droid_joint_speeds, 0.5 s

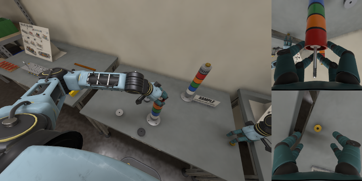R joints 80 52 -119 58 106 -56 -115, 514 -454 74, 1 0 -100, -46 89 -1, 80, tips 19 -48 131, 19 48 131, -19 48 131, -19 -48 131. L joints 63 50 -76 129 46 -59 -50, 463 34 282, 51 -47 -72, 67 74 -1, 49, tips 19 31 131, 19 -35 131, -19 -6 130, -19 5 130. Torso joints 757. Base. Camera 123 30 711, 57 26 -78, 41 -91 0

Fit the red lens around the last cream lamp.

[0.00, 0.00, 0.00, 0.00, 0.00, 0.00, 0.00, 0.29, 0.000, 0.000, 0.000, 0.000, 0.000, 0.000, 0.000, 0.000, 0.000, 0.000, 0.000, 0.000, 0.00, 0.00, 0.00, 0.00, -0.01, 0.00, 0.00, 0.35, 0.000, 0.059, 0.006, 0.000, -0.075, 0.009, 0.000, -0.085, 0.019, 0.000, 0.085, 0.021, 0.000, 0.000, 0.000, 0.000]
